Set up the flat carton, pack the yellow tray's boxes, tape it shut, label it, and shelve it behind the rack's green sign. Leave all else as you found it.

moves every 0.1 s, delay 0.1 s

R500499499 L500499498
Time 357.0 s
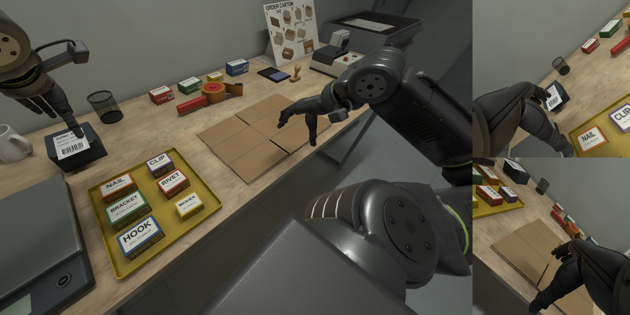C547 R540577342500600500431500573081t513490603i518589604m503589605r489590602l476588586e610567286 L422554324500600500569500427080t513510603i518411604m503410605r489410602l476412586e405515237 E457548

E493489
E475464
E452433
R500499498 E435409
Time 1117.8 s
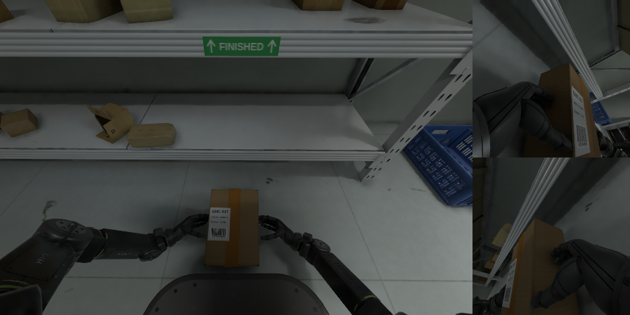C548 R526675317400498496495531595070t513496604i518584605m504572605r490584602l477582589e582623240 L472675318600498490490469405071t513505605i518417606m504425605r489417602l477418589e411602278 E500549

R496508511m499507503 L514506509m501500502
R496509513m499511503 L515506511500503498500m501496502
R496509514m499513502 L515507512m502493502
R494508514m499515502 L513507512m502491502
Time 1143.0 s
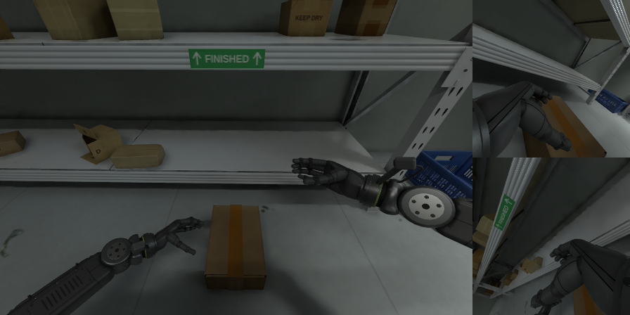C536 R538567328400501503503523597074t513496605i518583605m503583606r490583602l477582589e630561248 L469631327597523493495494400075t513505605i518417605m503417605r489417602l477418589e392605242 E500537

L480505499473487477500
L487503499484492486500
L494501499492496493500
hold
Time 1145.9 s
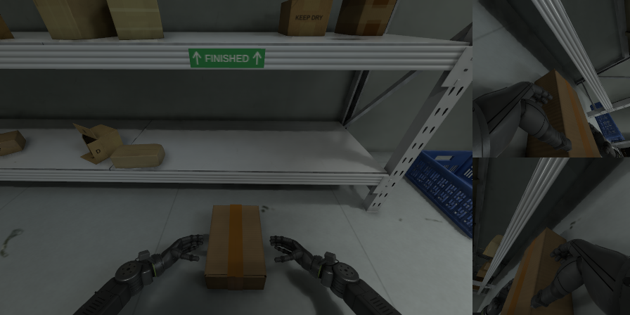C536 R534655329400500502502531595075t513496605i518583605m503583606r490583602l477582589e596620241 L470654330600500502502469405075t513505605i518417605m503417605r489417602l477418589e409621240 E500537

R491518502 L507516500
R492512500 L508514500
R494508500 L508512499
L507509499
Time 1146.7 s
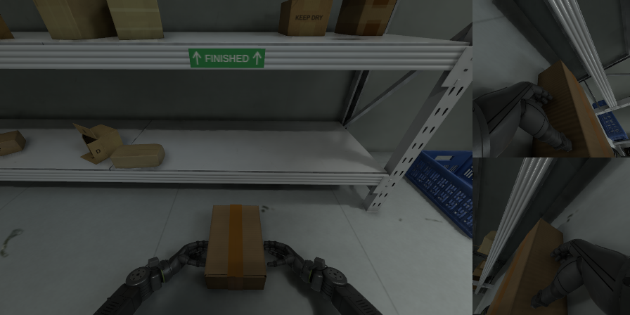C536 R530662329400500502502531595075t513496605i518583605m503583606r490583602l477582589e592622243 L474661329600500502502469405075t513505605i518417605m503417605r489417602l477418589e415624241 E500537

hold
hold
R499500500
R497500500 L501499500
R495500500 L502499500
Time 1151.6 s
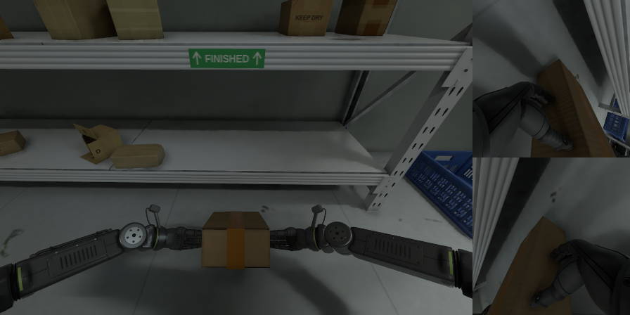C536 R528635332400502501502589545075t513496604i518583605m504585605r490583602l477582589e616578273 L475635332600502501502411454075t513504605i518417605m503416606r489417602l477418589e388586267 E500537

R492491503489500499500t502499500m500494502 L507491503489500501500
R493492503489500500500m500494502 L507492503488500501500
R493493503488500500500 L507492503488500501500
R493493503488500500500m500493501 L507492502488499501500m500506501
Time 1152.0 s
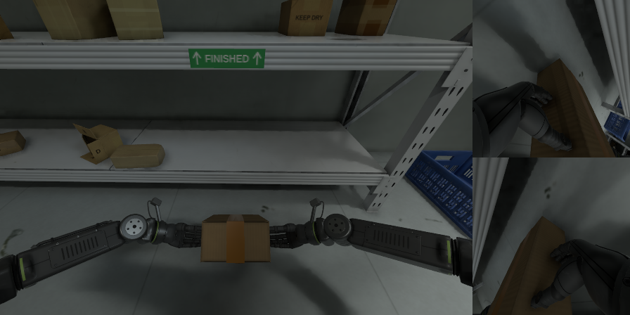C536 R528633333400502501502594534075t513496604i518583605m503584606r490583602l477582589e616575275 L475633333600502501502406466075t513504605i518417605m504417605r489417602l477418589e388584269 E500537

R492493503488500500500 L508492502489500501500
R492494502488499500500t503498500 L508494502488500500500
R492494502488499500500 L508494502488500500500
R492495502489500500500m500493501 L507495502488500500500m499506501
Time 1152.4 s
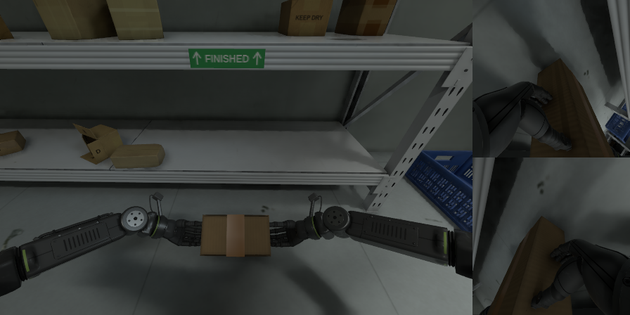C536 R528632334400502500502598521075t512495604i518583605m504584605r490583602l477582589e614574278 L475632334600502501502402479074t512504605i518417605m504417605r489417602l477418589e389583272 E500537

R492495503489500500500 L507496502488500500500
R492496503488500500500m499493501 L507496503488500500500
R493496503488500500500 L507497503488500500500t504498501
R493497503488500500500t506500501 L508498502488500500500m497505501
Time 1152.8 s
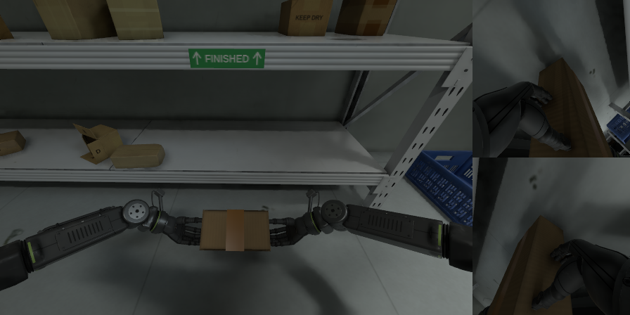C536 R527632335400503500503600509076t510495604i518583605m505583605r490583602l477582589e613573280 L475631335600502501502400491074t512504605i518417605m505418605r489417602l477418589e390583274 E500537

R493498503488500500500m497493501 L508499502488501500500t505498500
R493499503488499501500t508501501m497494500 L508500501487500500500m497504501
R493500503487500501500e489499513 L507500501487500500500t506497500m497503501e509499513
R493500503487500501500t509503501 L507501502487500499500
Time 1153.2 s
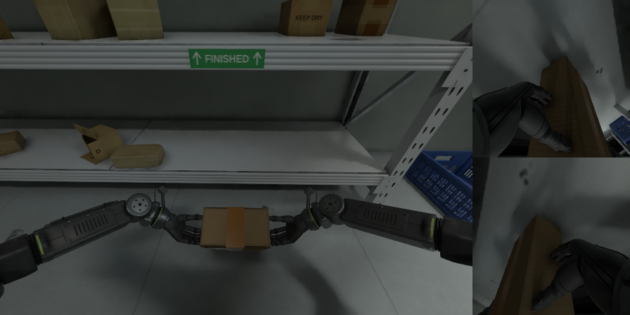C536 R528632336400503500503600496077t510493604i518583605m504582605r490583602l477582589e611573283 L475631336600503500503400504074t512505604i518417605m504419605r489417602l477418589e393582277 E500537

R492501502487500500500m497496501 L507501503488500499500
R493501502488500500500t509505501 L507502502488500499500m498502501
R492503502488500500500t509506501m497498502 L507503502488500499500m498500501
R492504502487500501500t509507501 L506505502487500499500t504496501
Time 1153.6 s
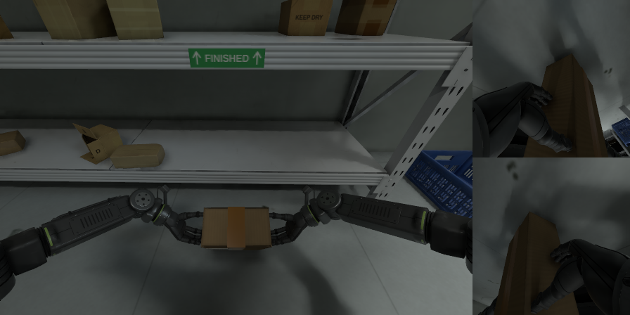C536 R528632337400503500503599483078t511491604i518583605m503580605r490583602l477582589e608572286 L476632337600503500503401517073t513505604i518417605m503420605r489417602l477418589e395582280 E500537

R492506502487500501500t509508501m498500502 L506506502487500499500m498498501
R492506502489500501500t507508501 L506507502489500500500
R492506501493500500500t506508501m500503502e490511505 L506506502m500495502
R492505501t503506501m500505502 L506506501t502497501m500493502
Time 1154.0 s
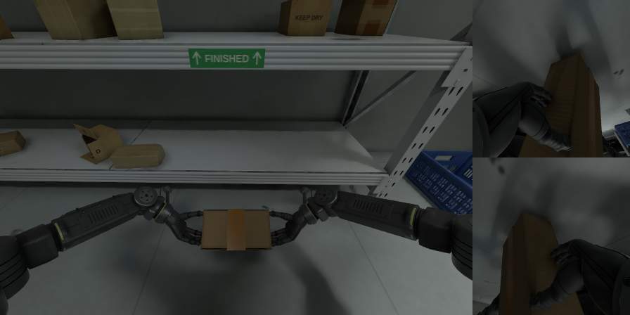C536 R528634338400503499503596471071t518496604i518583605m500577605r489583602l477582589e605574288 L476634338600503499503405530070t516503604i518417605m500423605r489417602l477418589e398583283 E500537

R492505501t500504501m502508502 L506505500t500499501m501491502
Rt498502501m503509502 L506504500t497501500m501490501
R492503501t496501501m504511502 Lt496503500m502489501
Rt495499500m504511501 Lm503489501
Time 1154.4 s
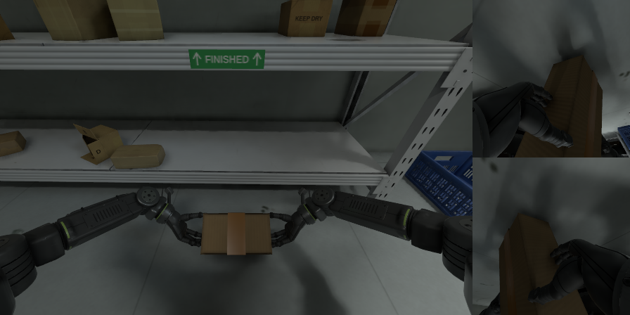C536 R527636338400504498505595468068t519500605i518583605m500577605r489583602l477582589e604576288 L476636338600504499504405532070t515502605i518417605m500421605r489417602l477418589e399584284 E500537

Rt495497500m503509501 Lm503492501
Rt496496499m501496501 Lm503505501
Rm500491502 Lm502508502
Rm499490501 Lm501510501
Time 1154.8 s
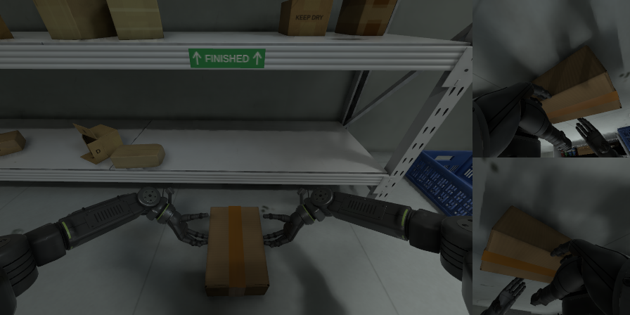C536 R526636338400504499504595469078t513497605i518583605m505591605r490584602l477582589e604576289 L477636338600504499504405531079t513505605i518416605m504409605r489417602l477418589e400584284 E500537

Rm499493500 Lm499507500
R502499500t500504500i500496500m499498500r500496500l500496502 L498499500501500499500t500498499i499504500m499502499r500504500l500504502
R507498500503500501500t500505500m499496500 L493498500503500499500i499505500m499503500r500505500l500505502
R513497500506500501500t500505500i500496500m500496500r500495500l500496502 L487497499506500500500t500497500m500504500
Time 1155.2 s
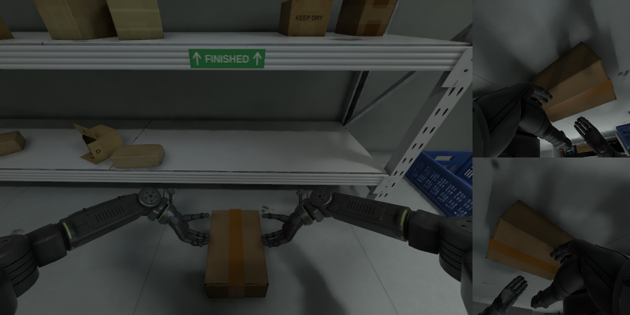C536 R526636338400503499503595469072t513498605i518581606m504584606r490582602l477580590e604577288 L477636338600502499502405531073t513503605i518419606m504416605r489419602l477420590e399585283 E500537

R519495499509500500500t500505500i500496500r500495500l500496502 L481496499509500500500t500496500i500504500m500505500r500505500l500504501
R521495499512500500500t500505500i500496500m500496500r500495500l500495501 L480496499512500500500t500495500i500504500m500504500r500505500l500506501
R517496499514500500500t500505500i500496500m500496500r500495500 L483497499514500500500i500504500m500505500r500505500l500507501
R513499498517500501500t500505500i500496500m500496500r500495500l500494500 L489499497516500500500t500496500i500504500m500505500r500505500l500506500
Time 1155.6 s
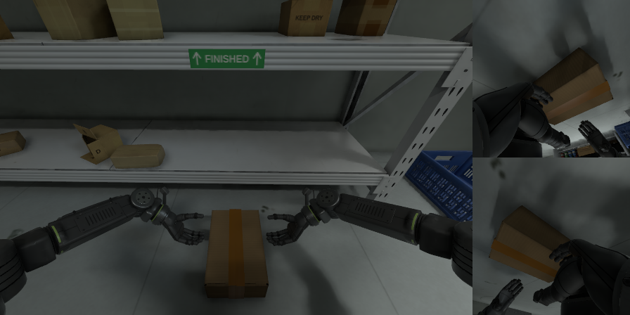C536 R531635338400502499502598479061t513504605i518576606m504579606r490576602l477574592e609576284 L471635338600502500502402521063t513498605i517425605m504421605r489425602l477427592e395584279 E500537

R508501496519500501500t500505500i500496500m500495500r500495500l500495500 L495501495519500500500t500496500i500504500m500505500r500505500l500505500
R506504494521499501500t500504500i500496500m500495500r500495500l500495500 L497504493521500500500t500496500i500504500m500505500r500505500l500505500
R503506492521499500500t500504500i500496500m500495500r500495500l500495500 L499506491522500499500t500496500i500504500m500505500r500505500l500505500
R503509489522499500500t500504500i500496500m500495500r500495500l500495500 L499509488522500499500t500496500i500504500m500505500r500505500l500505500
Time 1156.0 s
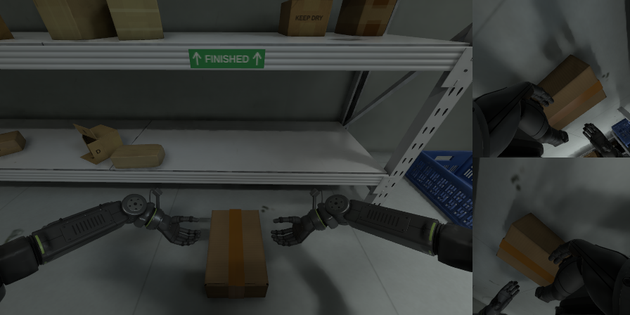C536 R534636337400501499501600501051t513509605i518571606m504573606r490570602l477568592e613577278 L469635337600503500503400499053t513494605i517429605m504427606r489431602l477434592e391584273 E500537

R502510487522500500500t500504500i500495500m500495500r500495500l500495500 L499510486522500500500t500496500i500505500m500505500r500505500l500505500
R502512485522500501500t500504500i500495500m500495500r500495500l500495500 L499512484522500500500t500496500i500505500m500505500r500505500l500505500e489504480
R502513484522500501500t500504500i500495500m500494500r500495500l500495500 L499513483522500500500t500496500i500505500m500505500r500505500l500505500
R502515484522500501500t500504500i500495500m500495500r500495500l500495500 L500515482522500500500t500495500i500505500m500505500r500505500l500505500
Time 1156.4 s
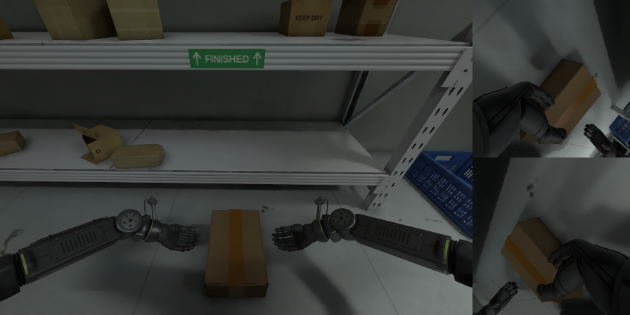C536 R535639333400501499501597526041t513513605i518566606m504568606r490564602l477562592e617580271 L469639332600502501502403474043t513490605i517435605m504433606r489437602l477440592e387585267 E500537

R501516484522500501500t500504500i500494500m500494500r500495500l500495500 L499515482522500500500t500495500i500505500m500505500r500505500l500505500
R500516484522500501500t500504500i500494500m500494500r500495500l500495500 L499516482522500499500t500495500i500506500m500505500r500505500l500505500
R500516483522500501500t500504500i500494500m500494500r500495500l500495500 L498516482522500499500t500495500i500506500m500506500r500505500l500505500
R500516483522500501500t500504500i500494500m500494500r500495500l500495500 L498516483522499499500t500495500i500506500m500506500r500505500l500505500
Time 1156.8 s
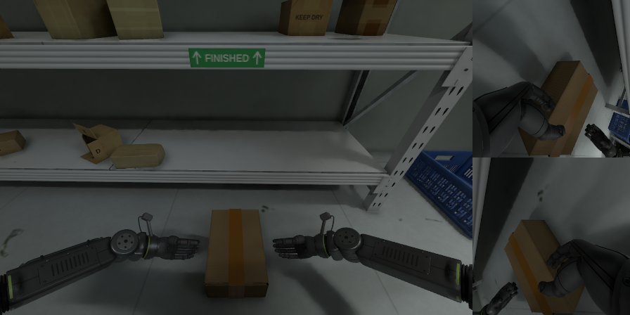C536 R535644328400501499500587549029t513518605i518559606m504560606r490558602l477556592e618587263 L469644327600501501502413451031t513484605i517441606m504439606r489443602l477446592e386590259 E500537

R499516483522500500500t500505500i500494500m500494500r500495500l500495500 L500516483522499500500t500495500i500506500m500506500r500505500l500505500
R498516483522500500500t500505500i500494500m500494500r500495500l500495500e492536463 L501517483522499500500t500495500i500506500m500506500r500505500l500505500
R499517484523500501500t500505500i500494500m500494500r500495500l500495500 L501519483522500500500t500494500i500506500m500506500r500505500l500505500
R500519484523500501500t500505500i500494500m500494500r500495500l500495500e480544454 L500521482522500500500t500494500i500506500m500506500r500505500l501505500
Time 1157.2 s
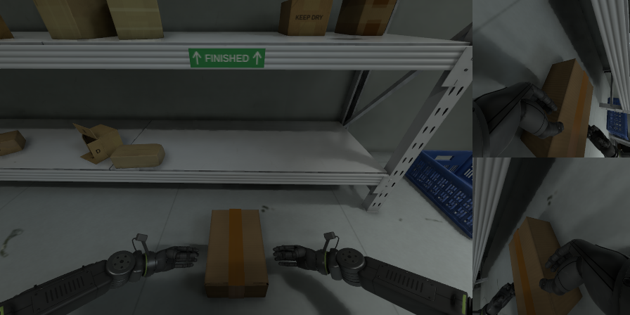C536 R535649322400501498499572569017t513523605i518552606m504553606r490552602l477550592e616598252 L469649321600501502502428431019t513479605i517448606m504446606r489449602l476452592e388599248 E500537

R501522483522500501500t500505500i500494500m500494500r500495500l500495500 L500522481523500499500t500494500i500506500m500506500r500505500
R501523482522500501500t500505500i500493500m500494500r500495500 L501522480523499499500t500494500i500506500m500506500r500506500
R500522483522500501500t500505500i500494500m500494500r500495500 L501521482523499499500t500494500i500506500m500506500r500506500l500501500
R500518486521500501500t500505500m500495499r500496500 L502518485521499500500t500494499m500506499
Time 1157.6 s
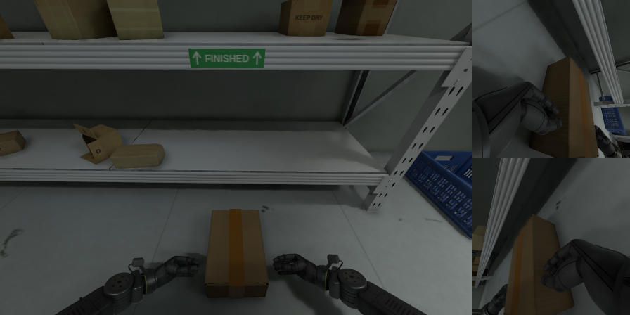C536 R535656317400500497498552585004t513529605i518545606m504546606r490546602l476545592e608611238 L469656315600500501501448415005t513472605i517455606m504453606r489455602l477456592e398612233 E500537

R498512490517501500500t500505500 L503512490517499500500t499494499
R495506494512501500500t500506500 L506507495512499500500t499495500
R490502496t500503499i499498500 L510503498t500495500
R487500498t501512495i499493497m500496498 L513501500t501497499i500502500
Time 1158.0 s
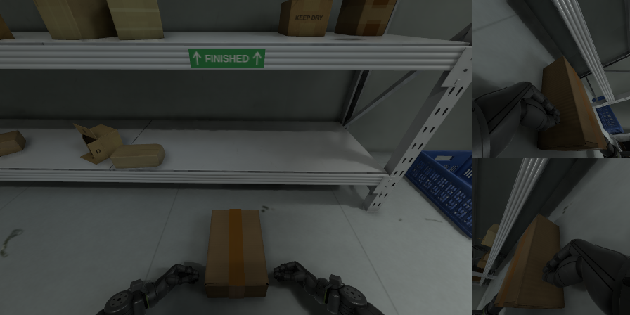C536 R534660314400500498498536593000t513533605i518543606m504542605r490543602l476544592e601617232 L470660312600500502502465406000t512467605i517458605m504458605r489458602l477456592e406619227 E500537

R487500499t503523489i498486494m500493497 L513500500t501490496i500505498m500503499
R489500500t504531482i498483491m501491495 L510499501t502481492i499510496m500505498
Rt505530483m501493496 Lt504469482i498518491m500508495
Rt505523488i497488494m500494497 Lt505471483
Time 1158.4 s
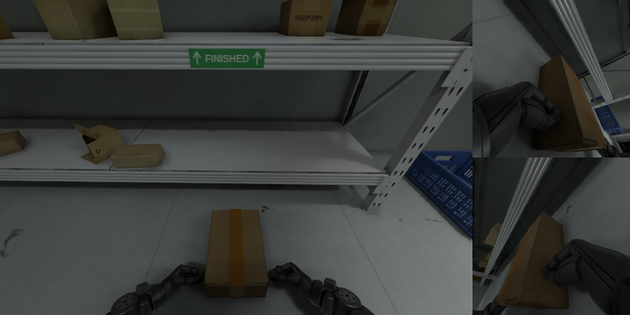C536 R530661313400500498498535594000t512539603i519539605m505541604r490543602l477544592e599618232 L474661312600500503502466406000t512463604i517458606m503459605r489458602l477456592e408620227 E500537

Rt505525485i497486492m498492495 Lt505473484m501507496
Lt506477486
Rm501492496
Rt506521487i498486493
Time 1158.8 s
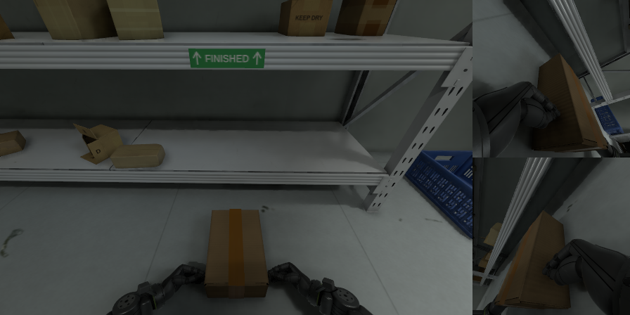C536 R530661313400500498498535594000t511543601i518539604m502541604r490542602l477544592e599618232 L474660312600500503502466406000t511458601i518460605m502460604r489458602l477456592e408620227 E500537

R499499500 L502499500
R497499500 L503500500
R495500500 L505500500
R494500500t505518489i499487493m502493496 L506500501
R494500500t505518490 L507500501
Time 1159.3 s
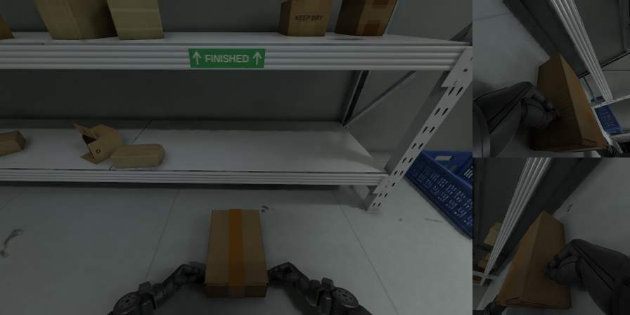C536 R529661313400500498498535594000t511544601i517539605m502541605r490542602l477544592e599619233 L475661312600500503502466406000t511458601i518460605m502460604r489458602l477456592e408620228 E500537

R494499500t506519489i499486493 L506499501
R494499500t506521487i499485492 L506499500i498515492
R493500500i499486493 L507499500
R492499500 L507499499
hold
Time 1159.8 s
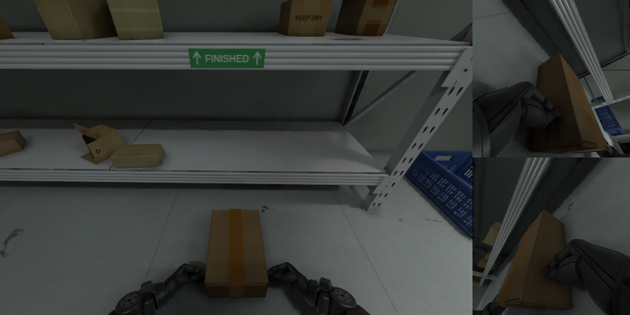C536 R528661314400500498499535594000t511543601i517538604m502540604r490542602l477544592e598619233 L476661313600500503503466406000t511458601i517461604m502460604r489458602l477456592e409620228 E500537

R492496500 L508497499499501500500
R493492500498499501500 L508493500498501500500e493495506
R493488502496499501500 L508489501496501500500
R492485503495499500500 L508486502495501499500
R492483501493500500500 L508483501493500499500
